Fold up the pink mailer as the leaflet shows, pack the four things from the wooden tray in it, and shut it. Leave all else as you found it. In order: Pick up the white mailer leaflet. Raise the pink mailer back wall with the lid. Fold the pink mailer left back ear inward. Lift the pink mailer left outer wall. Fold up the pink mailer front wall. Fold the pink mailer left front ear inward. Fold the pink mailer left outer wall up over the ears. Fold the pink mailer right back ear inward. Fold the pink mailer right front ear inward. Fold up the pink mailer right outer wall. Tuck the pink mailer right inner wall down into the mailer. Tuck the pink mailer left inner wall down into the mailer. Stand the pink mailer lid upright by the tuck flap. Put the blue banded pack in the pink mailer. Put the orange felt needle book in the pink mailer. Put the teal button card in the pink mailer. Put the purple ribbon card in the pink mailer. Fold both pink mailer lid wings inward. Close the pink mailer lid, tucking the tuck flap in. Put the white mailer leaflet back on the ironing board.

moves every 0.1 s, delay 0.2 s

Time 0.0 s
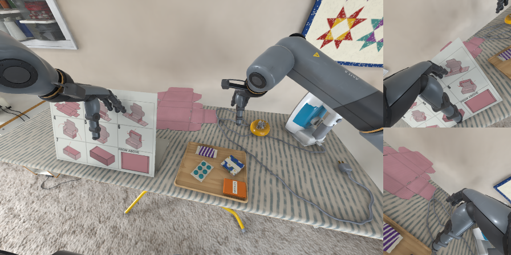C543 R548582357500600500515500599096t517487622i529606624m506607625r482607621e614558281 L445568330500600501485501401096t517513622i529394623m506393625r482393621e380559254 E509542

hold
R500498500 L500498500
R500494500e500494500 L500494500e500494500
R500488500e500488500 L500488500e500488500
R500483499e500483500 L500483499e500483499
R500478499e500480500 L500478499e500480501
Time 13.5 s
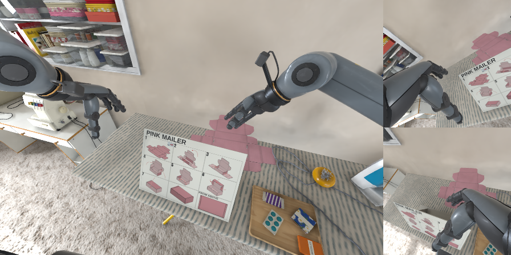C543 R535574333424561476522558578096t517487622i529606623m506607625r482607621e627552262 L445567330501600501485501401096t517513622i529394623m506393625r482393621e380558254 E509542

R502467494476521529500e508492476
R506465499474522530500e507491475
R511463504472524531500e506490474
R516463510470525532500e505489474
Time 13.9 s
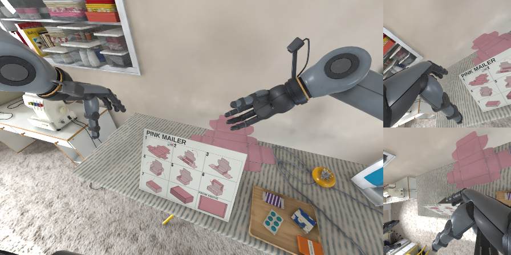C543 R534558330402516491510588546096t517487622i529606623m506607625r482607621e631548251 L445567330500600501485501401096t517513622i529394623m506393625r482393621e379559254 E509542

R520464516468526534500e503488476
R524467521466527536500e502490478
R529471526463528538500e501490480
R532478528461528539500e500491483
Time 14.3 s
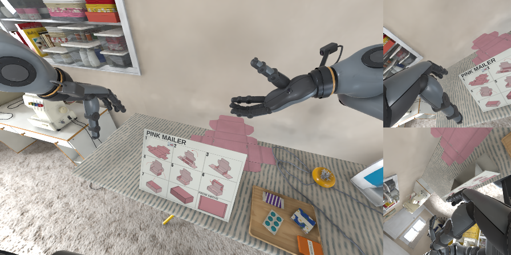C543 R542541337410473534472596503096t517487622i529606623m506607625r482607621e632543240 L445567330500600501485501401096t517513622i529394623m506393625r482393621e379559254 E509542

R534486530458528541500e500492485
R535496529456527544500
R533508526455526545500
R531520522453525546500
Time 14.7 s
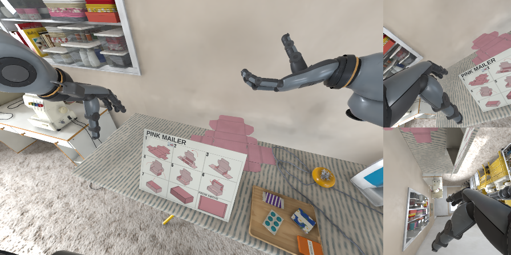C543 R557533351456470584419555478096t517487622i529606623m506607625r482607621e632539234 L445567330500600501485501401096t517513622i529394623m506393625r482393621e379559254 E509542

R527530516452524546500
R523539509452524545500
R518544501454523542500
R514546494456523539500
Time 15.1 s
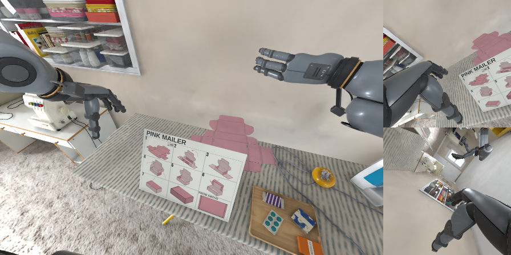C543 R572545360497525597402478502096t517487622i529606623m506607625r482607621e632539232 L445567330500600501485501401096t517513622i529394623m506393625r482393621e379559254 E509542

R512544488459522534500
R510541484463520527500
R509537481468517520500
R509531479472514513500
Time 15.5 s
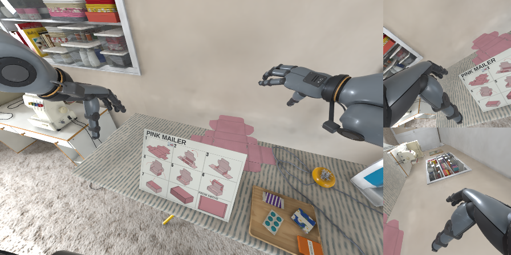C543 R578567355496578562435450558096t517487622i529606623m506607625r482607621e631536230 L445567330500600501485501401096t517513622i529394623m506393625r482393621e380559254 E509542

R510524477476510507500
R509517477481506503500
R508511478485502500500
R508507480488499497500
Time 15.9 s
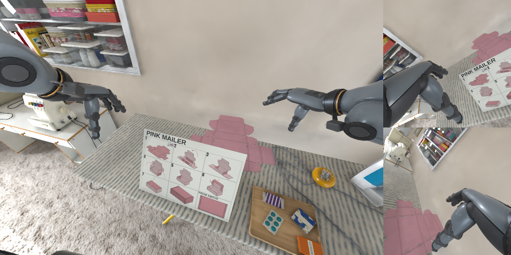C543 R582580344489595528456470585096t517487622i529606623m506607625r482607621e630533227 L445567330500600501485501401096t517513622i529394623m506393625r482393621e379559254 E509542

R507503481490496496500
R506500483492494496500
R505498485494493496500
R504497486495493496500
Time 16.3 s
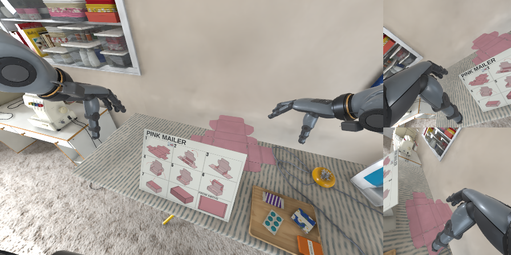C543 R586583335493599511453487587096t517487622i529606623m506607625r482607621e630531224 L445567330500600501485501401096t517513622i529394623m506393625r482393621e380559254 E509542

R502497488497494497500
R501497491498494498500
R501498493498495498500
R501498496498497499500
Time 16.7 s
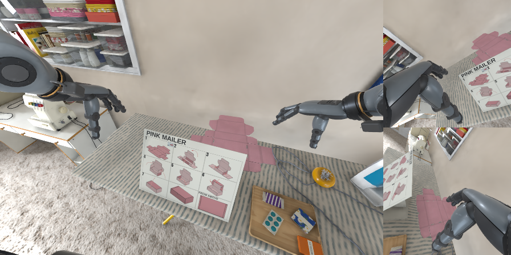C543 R587582329497600505444494583096t517487622i529606623m506607625r482607621e629530222 L445567330500600501485501401096t517513622i529394623m506393625r482393621e379559254 E509542

R500499498
hold
hold
hold
